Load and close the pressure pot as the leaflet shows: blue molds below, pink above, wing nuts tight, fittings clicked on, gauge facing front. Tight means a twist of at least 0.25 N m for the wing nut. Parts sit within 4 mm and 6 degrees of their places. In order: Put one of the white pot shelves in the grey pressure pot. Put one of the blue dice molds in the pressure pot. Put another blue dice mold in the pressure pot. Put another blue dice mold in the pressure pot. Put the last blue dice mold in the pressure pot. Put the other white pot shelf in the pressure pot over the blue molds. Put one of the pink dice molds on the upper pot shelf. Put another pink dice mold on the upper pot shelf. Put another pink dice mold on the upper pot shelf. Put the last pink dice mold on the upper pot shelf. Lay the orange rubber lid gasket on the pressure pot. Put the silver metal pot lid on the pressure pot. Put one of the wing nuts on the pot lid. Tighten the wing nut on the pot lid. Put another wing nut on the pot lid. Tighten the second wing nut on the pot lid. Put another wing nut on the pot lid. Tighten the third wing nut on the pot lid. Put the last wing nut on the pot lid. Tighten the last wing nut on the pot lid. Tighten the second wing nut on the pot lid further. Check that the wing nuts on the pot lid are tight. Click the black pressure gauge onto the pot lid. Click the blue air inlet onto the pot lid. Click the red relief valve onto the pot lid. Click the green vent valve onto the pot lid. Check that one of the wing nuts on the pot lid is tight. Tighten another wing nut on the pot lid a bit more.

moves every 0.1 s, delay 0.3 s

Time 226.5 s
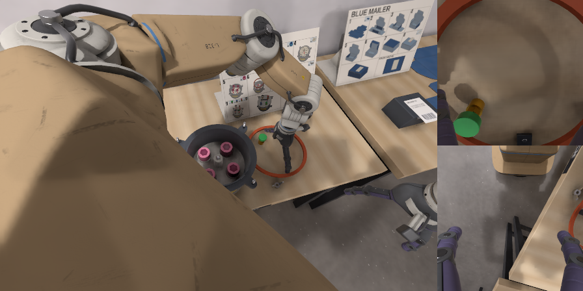C560 R595617269500600500443500582126t500426646i500574647e604535220 L559663340500600500526500403126t500599628i500406637e517556339 E555560

L499497499i500480475
L499493499t500518481i500480475
L500488499i500480475
L500485499i500480475
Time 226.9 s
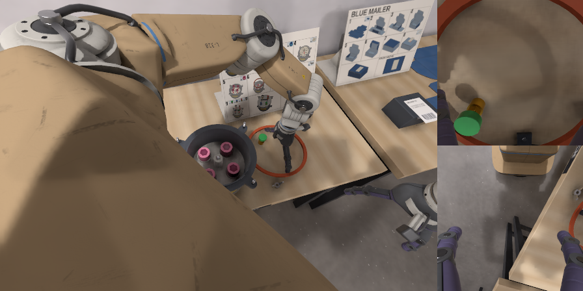C560 R595617269500600500443500582126t500426646i500574647e604535220 L559663340500600500526500403126t500600628i500407637e517556339 E555560

L499483499i500480475
L500482499t500517481i500480475
L502483500i500480475
L503484500t500517482i500480476
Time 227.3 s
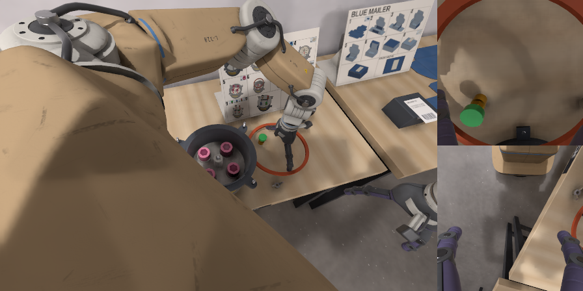C560 R595617269500600500443500582126t500426646i500574647e604535220 L559658340500600500526500403126t500599628i500407637e517553340 E555560

L504484500i500481475
L504487500i500481476
L504488501t500517482i500480475
Li500480475
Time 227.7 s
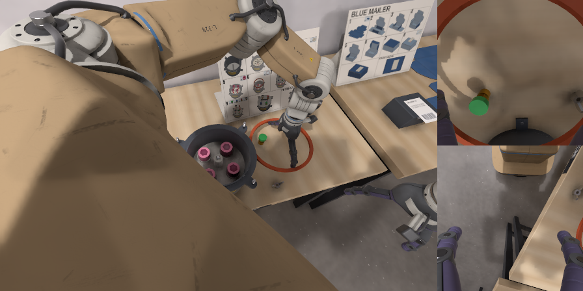C560 R595617269500600500443500582126t500426646i500574647e604535220 L561651340500600500526500403126t500600627i500407637e517547342 E555560

Lt500517482i500480475
Li500481476
Li500482476
L499497499i500482476
